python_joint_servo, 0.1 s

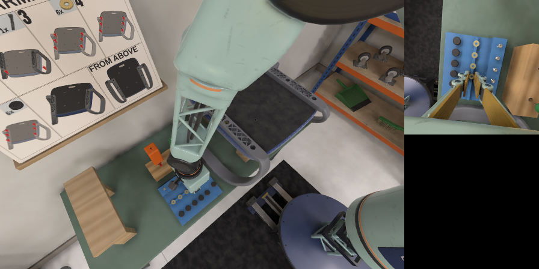R joints 55 62 107 0 12 125, 448 -603 41, 0 0 -100, -1 -100 0, 17. Torso joints 155. Base. Camera 544 -409 841, -31 -39 -87, -78 63 -1
arm.servo_j([0.965, 1.079, 1.859, -0.001, 0.203, 2.187])
arm.gripper.move(0.017)
torso.move(0.155)
base.move(0.000, 0.000, 0.000)

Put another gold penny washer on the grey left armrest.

arm.servo_j([0.967, 1.044, 1.879, -0.001, 0.218, 2.184])
arm.gripper.move(0.012)
